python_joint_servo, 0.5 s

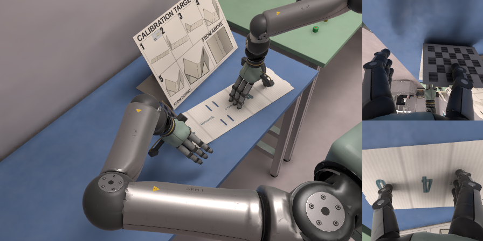R joints 101 19 -125 79 -61 16 60, 604 -154 17, 0 1 -100, -1 100 1, 126, tips 0 -76 145, 23 75 147, 0 75 147, -23 74 146. L joints 104 55 -116 106 -49 21 -34, 526 183 94, 3 -50 -87, 100 2 2, 126, tips 0 74 145, 23 -74 147, 0 -74 147, -23 -74 147. Torso joints 665. Base. Camera -34 549 1020, 54 -33 -78, -58 -81 -6
right.servo_j([1.760, 0.336, -2.174, 1.371, -1.065, 0.280, 1.045])
right.gripper.move(0.126)
right.move_thumb(0.000, -0.076, 0.145)
right.move_index(0.023, 0.075, 0.147)
right.move_middle(0.000, 0.075, 0.147)
right.move_ring(-0.023, 0.074, 0.146)
left.servo_j([1.814, 0.954, -2.017, 1.844, -0.859, 0.365, -0.593])
left.gripper.move(0.126)
left.move_thumb(0.000, 0.074, 0.145)
left.move_index(0.023, -0.074, 0.147)
left.move_middle(0.000, -0.074, 0.147)
left.move_ring(-0.023, -0.074, 0.147)
torso.move(0.665)
base.move(0.000, 0.000, 0.000)

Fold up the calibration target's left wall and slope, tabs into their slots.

right.servo_j([1.743, 0.323, -2.182, 1.355, -1.058, 0.275, 1.045])
right.gripper.move(0.118)
right.move_thumb(0.000, -0.070, 0.147)
right.move_index(0.023, 0.074, 0.147)
right.move_middle(0.000, 0.074, 0.147)
right.move_ring(-0.023, 0.074, 0.147)
left.servo_j([1.737, 0.926, -2.034, 1.788, -0.814, 0.356, -0.642])
left.move_thumb(0.000, 0.073, 0.146)
